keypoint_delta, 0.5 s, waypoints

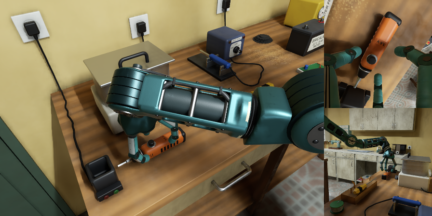R -50 419 358, 21 97 12, 51 0 -86, 72, tips 0 -44 152, 38 22 152, -38 22 152. Camera 474, -5 65 76, 100 7 0

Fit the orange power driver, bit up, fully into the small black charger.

R499529499497500505502501497t500500500i500500499m500500500
